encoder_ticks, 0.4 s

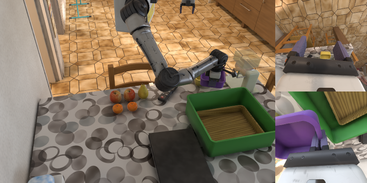R joints 40 38 -53 100 54 -97 48, 492 -222 199, 0 0 -100, 0 -100 0, 4. L joints 8 111 -43 127 88 -51 -56, 282 499 318, 0 0 -100, 99 10 0, 80. Torso joints 480. Camera 330 -1414 1083, -17 75 -64, 98 22 0
2505,2479,1442,3190,2657,945,2592,4,2144,3316,1561,3498,3048,1471,1412,80,480

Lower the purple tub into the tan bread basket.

2479,2519,1507,3154,2662,959,2708,0,2144,3316,1561,3498,3048,1471,1413,80,480
